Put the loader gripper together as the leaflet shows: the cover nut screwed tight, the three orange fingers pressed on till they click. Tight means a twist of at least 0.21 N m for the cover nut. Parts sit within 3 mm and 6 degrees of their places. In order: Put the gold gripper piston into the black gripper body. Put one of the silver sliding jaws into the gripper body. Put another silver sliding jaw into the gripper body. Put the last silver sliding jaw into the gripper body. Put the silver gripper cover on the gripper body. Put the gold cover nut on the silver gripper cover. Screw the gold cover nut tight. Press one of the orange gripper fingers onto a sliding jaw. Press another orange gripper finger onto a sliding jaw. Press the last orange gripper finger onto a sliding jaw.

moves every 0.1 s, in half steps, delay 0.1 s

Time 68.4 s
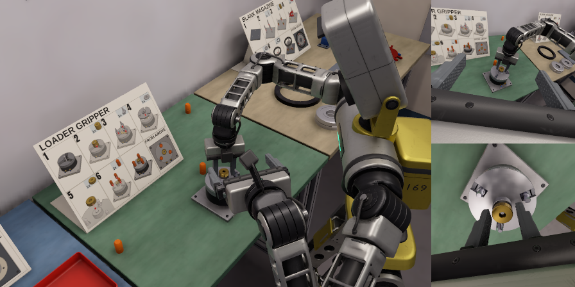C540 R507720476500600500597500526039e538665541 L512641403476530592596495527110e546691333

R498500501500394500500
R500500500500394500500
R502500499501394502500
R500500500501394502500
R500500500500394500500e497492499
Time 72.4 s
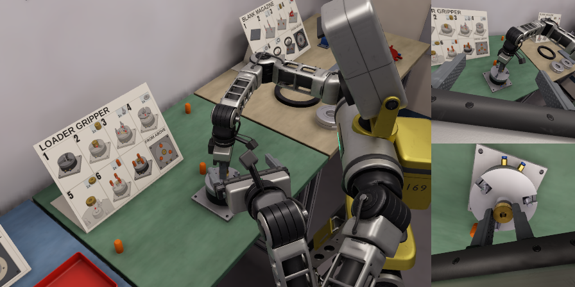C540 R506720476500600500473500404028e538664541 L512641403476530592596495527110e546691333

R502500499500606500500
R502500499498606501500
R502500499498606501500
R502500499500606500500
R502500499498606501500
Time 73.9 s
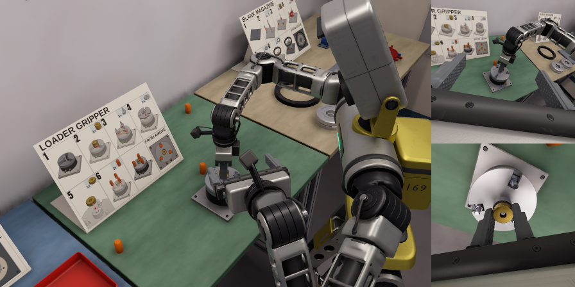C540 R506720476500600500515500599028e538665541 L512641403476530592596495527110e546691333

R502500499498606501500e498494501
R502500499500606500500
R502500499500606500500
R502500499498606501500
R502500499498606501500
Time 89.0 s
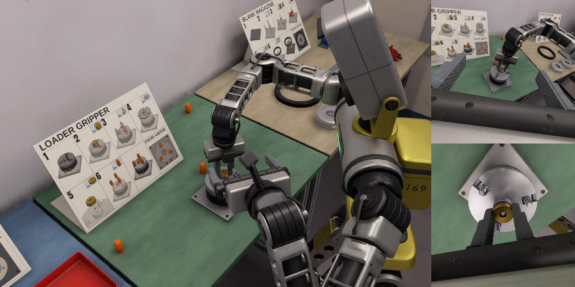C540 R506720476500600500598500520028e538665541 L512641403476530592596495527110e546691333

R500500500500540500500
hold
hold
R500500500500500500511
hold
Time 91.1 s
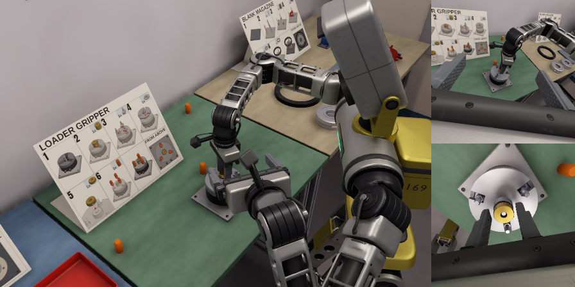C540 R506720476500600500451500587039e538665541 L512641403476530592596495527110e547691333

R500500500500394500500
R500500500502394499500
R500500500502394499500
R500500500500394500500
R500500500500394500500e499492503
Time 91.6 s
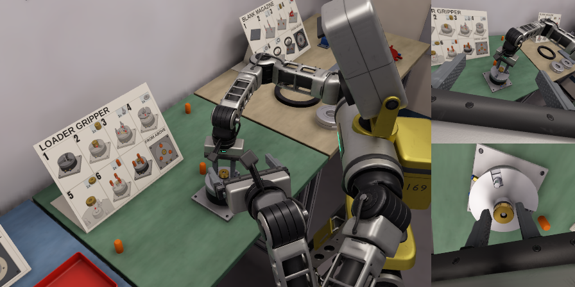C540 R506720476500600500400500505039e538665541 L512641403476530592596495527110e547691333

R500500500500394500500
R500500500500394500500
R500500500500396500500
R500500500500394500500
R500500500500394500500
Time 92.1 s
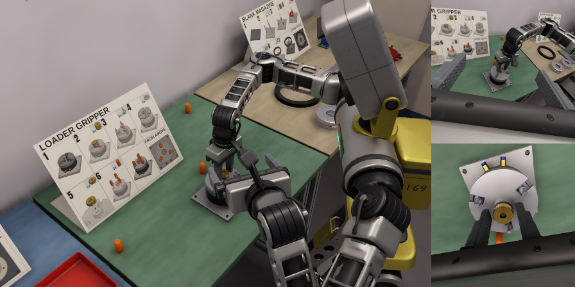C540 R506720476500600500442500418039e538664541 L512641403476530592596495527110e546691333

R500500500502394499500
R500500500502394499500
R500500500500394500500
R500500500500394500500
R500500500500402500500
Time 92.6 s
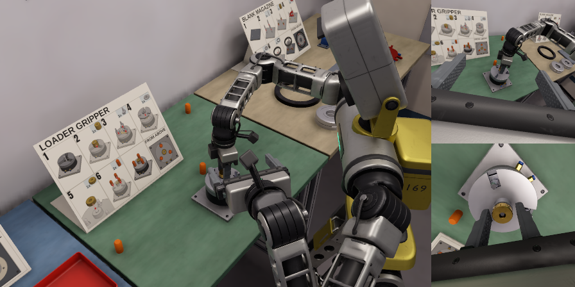C540 R506720476500600500539500408039e538665541 L512641403476530592596495527110e546691333

R500500500500440500500e498492501
R500500500500480500500
hold
R500500500500500500461
hold
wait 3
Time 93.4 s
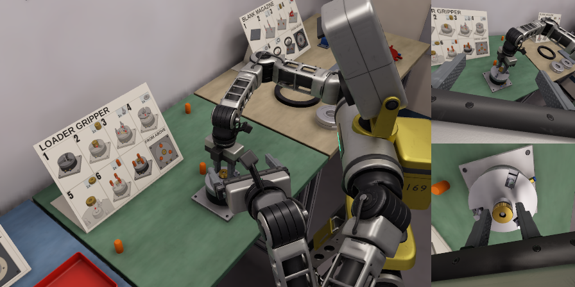C540 R506720476500600500576500436039e538664541 L512641403476530592596495527110e546691333

hold
hold
hold
R502500499500506500500
R502500499500544500500
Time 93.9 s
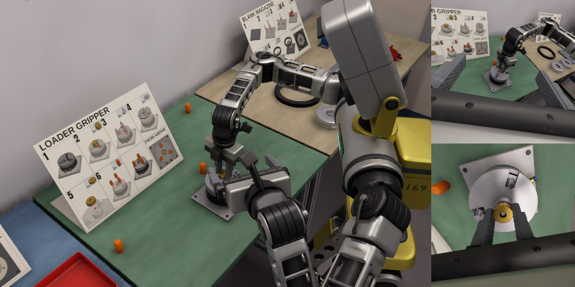C540 R506720476500600500576500435028e538664541 L512641403476530592596495527110e546691333

R502500499500586500500
R502500499500602500500
R502500499500606500500
R502500499500606500500
R502500499498606501500
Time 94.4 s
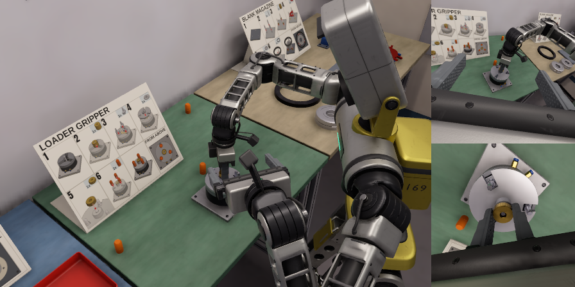C540 R506720476500600500504500400028e538664541 L512641403476530592596495527110e546691333

R502500499498606501500
R502500499500606500500
R502500499500606500500e498494501
R502500499498608501500
R502500499498608501500
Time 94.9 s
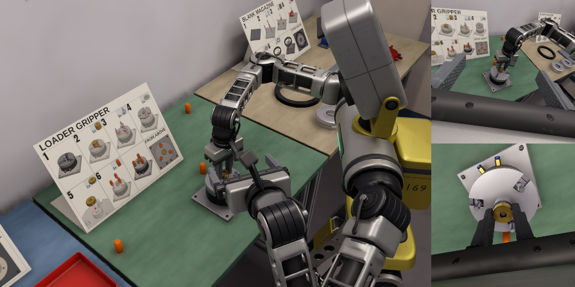C540 R506720476500600500418500443028e538664541 L512641403476530592596495527110e546691333

R502500499498606501500
R501500497498606501500
R501500497498606501500
R502500499498606501500
R502500499498606501500
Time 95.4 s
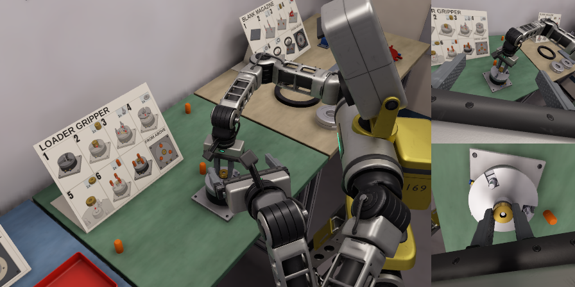C540 R506721476501600500408500540028e538665541 L512641403476530592596495527110e546691333

R502500499500606500500e499498498
R501500497500608500500
R501500497500608500500
R502500499500606500500
R502500499500606500500
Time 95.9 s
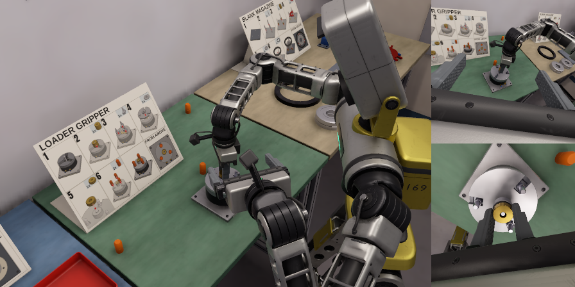C540 R506721476500600500485500599028e538665541 L512641403476530592596495527110e546691333

R502500499500606500500
R500500500500606500500e500496500
R500500500500600500500
R500500500500562500500
R502500499500522500500
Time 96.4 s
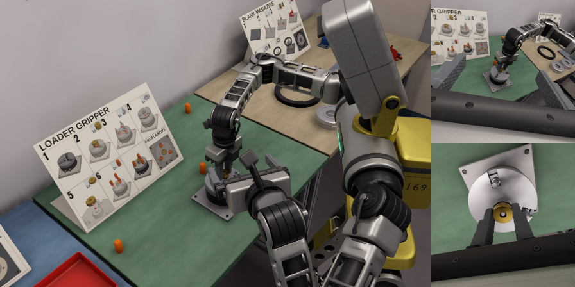C540 R506721476500600500571500571028e538665541 L512641403476530592596495527110e547691333

hold
hold
R500500500500514500500
R500500500500524500500
R500500500500518500500
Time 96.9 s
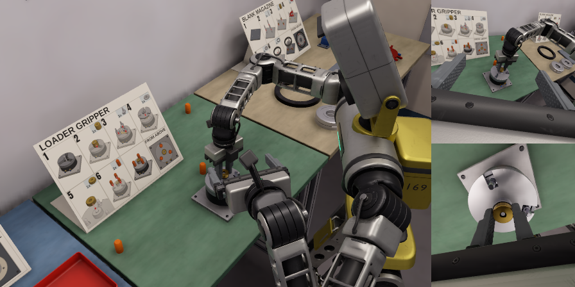C540 R506721476500600500577500563028e538665541 L512641403476530592596495527110e547691333

hold
hold
R500500500500504500511
hold
hold
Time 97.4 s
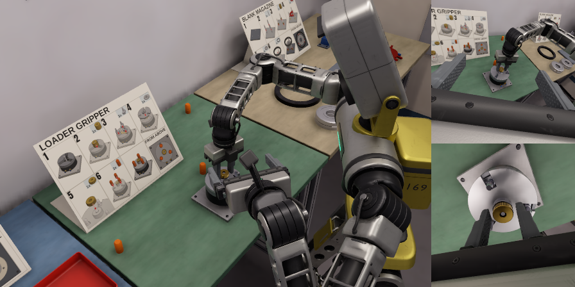C540 R506721476500600500581500559039e538665541 L512641403476530592596495527110e547691333

R500500500500500500500
R500496500
R500476500
R498456505501500502500
R488450538508496507500
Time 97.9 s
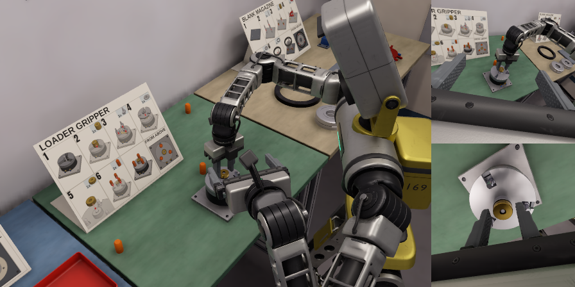C540 R506717476500600500581500559039e538664541 L512641403476530592596495527110e547691333

R476456573514492511500
R470470591516490514500
R468482597516490514500
R468490601514492511500
R467496602513492512505
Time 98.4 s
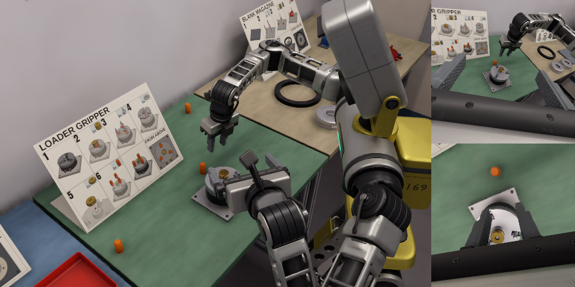C540 R500708498489599512576500565039e545658550 L512641403476530592596495527110e547691333

R466500600513492512500
R467502599512494510500e540498536
R467504599510494511500e542500535
R469508599510494511500e540504531
R469510599510494511500
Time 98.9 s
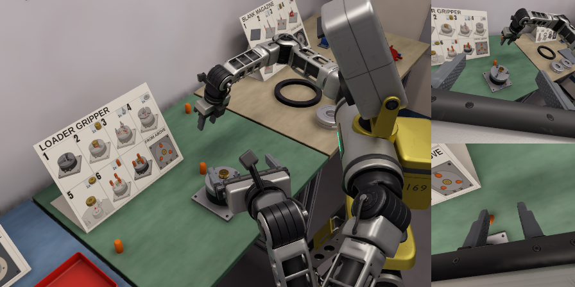C540 R491709526478595521571501570044e557658561 L512641403476530592596495527110e547691333

R466512598510494511500
R468514597510494511500
R469516599510494511500
R469518599510494511500
R468522597510494511500
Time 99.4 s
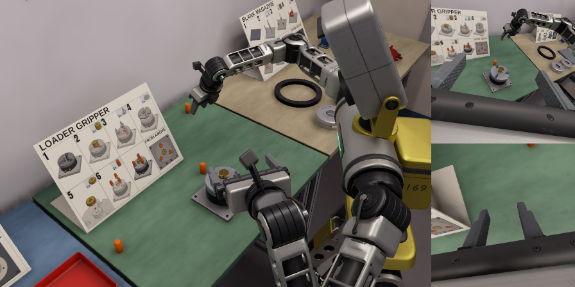C540 R483713553468590529567500574044e566661567 L512641403476530592596495527110e546691333

R469526594508494512500
R469528594509494513500
R468530592512492514500e507508505
R468534588512492514500
R471536580509494513500
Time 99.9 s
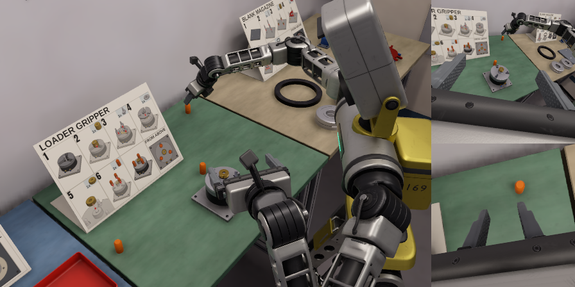C540 R475720580456583535562500579044e570665569 L512641403476530592596495527110e546691333

R476542568506494512500
R482538549505496509500
R489532530
R493518513
R497506504
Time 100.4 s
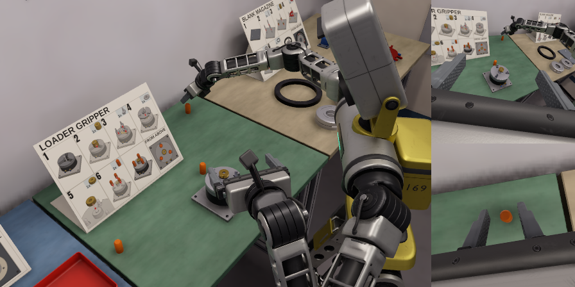C540 R471730595449578537559500581044e568670567 L512641403476530592596495527110e546691333

hold
hold
R499524498
R497546499
R497540499
R499522498
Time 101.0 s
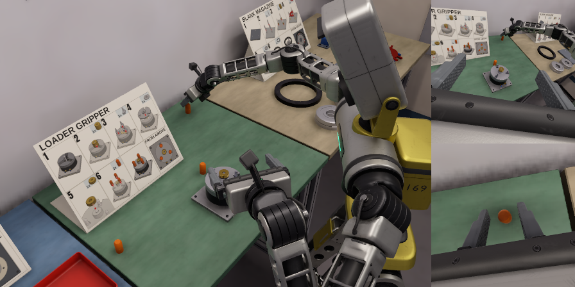C540 R470735595449578537559500581044e567672567 L512641403476530592596495527110e546691333

hold
R500502500
hold
R500500500500498500460
R500500500500498500460
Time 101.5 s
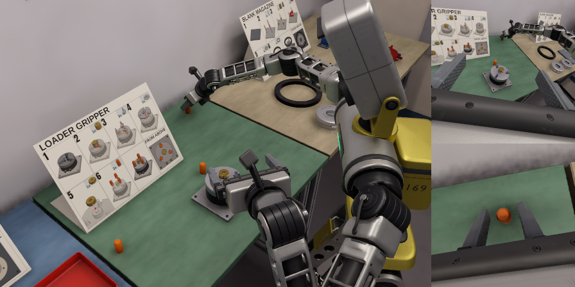C540 R470738595449578537559500581044e566673566 L512641403476530592596495527110e546691333

R500500500500500500467
hold
R501488497
R503466492500498500500
R506446477501488502500
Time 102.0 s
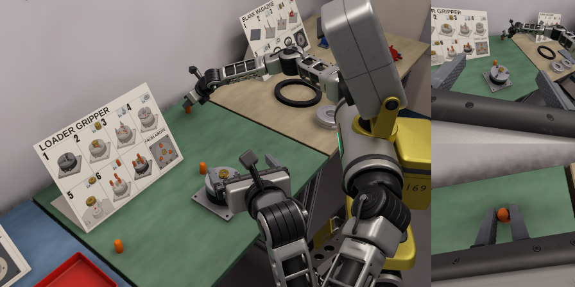C540 R470736594449578536558500581020e567673566 L512641403476530592596495527110e546691333

R512436453500476500500
R520436434500470500500
R522440419500466500500
R525448411500468500500
R527454408499470498500e530482511
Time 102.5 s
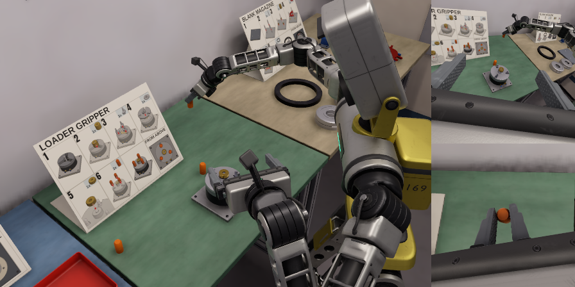C540 R475720578441577523537500593020e577667571 L512641403476530592596495527110e546691333

R530460404499470498500e525484510
R531464401499472498500e519490506
R531468401499474498500e513494503
R530472400500474500500e507492501
R530476400498474501500e502490499
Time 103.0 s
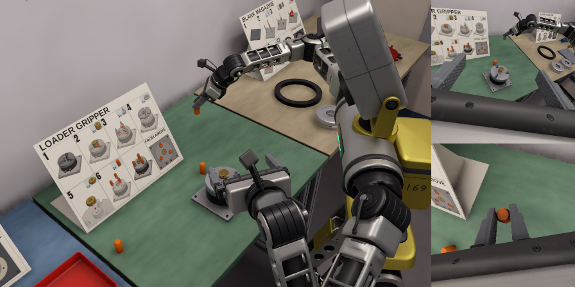C540 R482709551438578507511500599020e584663573 L512641403476530592596495527110e546691333

R532478399497474499500
R533480398499474498500
R533484398500474500500
R531488397500474500500
R533492396500472500500
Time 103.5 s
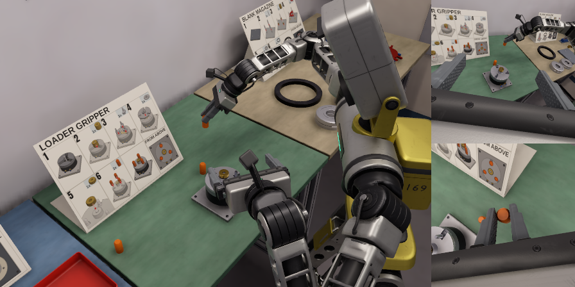C540 R491703520438578490484500599020e580662572 L512641403476530592596495527110e546691333

R533498398500470500500
R535502397499468498500e461492484
R533510401499468498500e458494483
R531518410500466500500e462502483
R526524428498472501500e470508486
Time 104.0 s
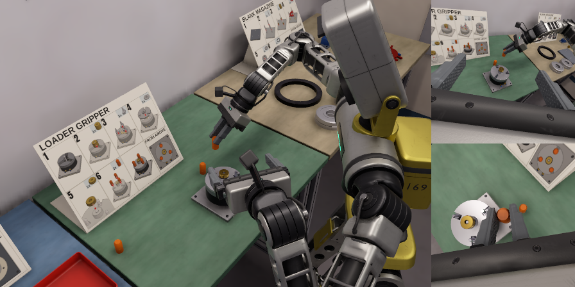C540 R499704495443578474459500591020e572661569 L512641403475530592596495527110e547691333

R517524449
R510520470
R505510488
hold
hold
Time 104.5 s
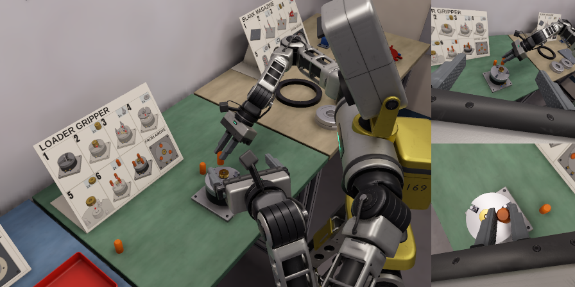C540 R502709485445578469451500587020e565663566 L512641403476530592596495527110e547691333

hold
hold
R481506489502498499500
R465510480
R471512483
R487510493
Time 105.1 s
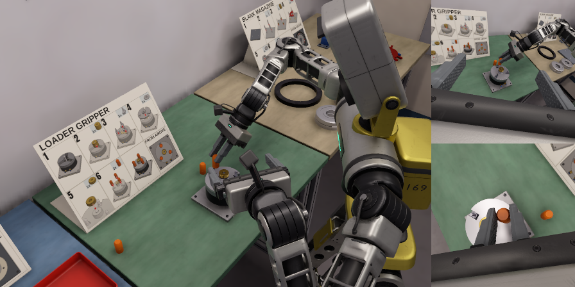C540 R497711482446578469450500586020e560663563 L512641403476530592596495527110e547691333

R497510499
R500512500
R500518500
R500522500
R500524500
